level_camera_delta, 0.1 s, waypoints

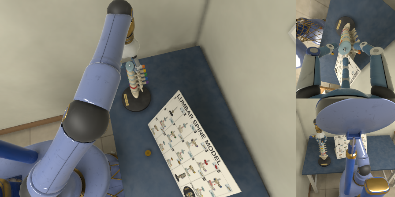R -94 666 462, 0 100 0, 98 0 18, 48, tips 0 -32 147, 27 16 146, -28 16 146. Base. Camera 1001, -3 91 42, 100 3 0

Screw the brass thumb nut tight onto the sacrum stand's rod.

R504482490500499499501t500500500i500500500m500499500 B499500500
